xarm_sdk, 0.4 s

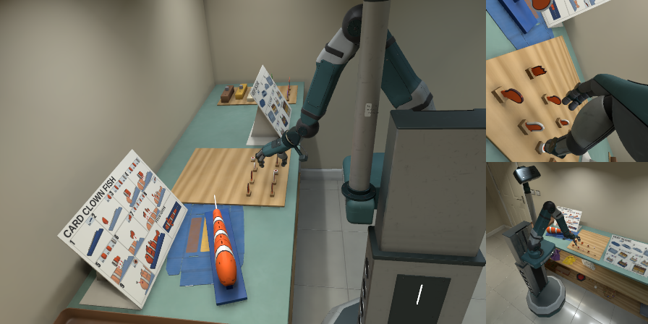R 264 444 928, 41 9 -91, -6 100 7, 63, tips 15 8 125, 24 85 126, 7 85 125. Base. Camera -859 293 1637, 83 20 -52, 17 -98 -9
arm.set_servo_cartesian([264.4, 444.1, 928.3, 175.7, 24.6, -178.6])
arm.set_gripper_position(554)
arm.move_thumb(14.7, 7.9, 124.5)
arm.move_index(23.8, 85.5, 125.7)
arm.move_middle(6.8, 85.5, 125.1)
base.move(0.0, 0.0, 0.0)

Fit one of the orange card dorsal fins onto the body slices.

arm.set_servo_cartesian([269.1, 441.1, 905.5, 175.7, 25.0, -178.9])
arm.move_thumb(14.8, 7.5, 124.3)
arm.move_index(23.8, 85.6, 125.7)
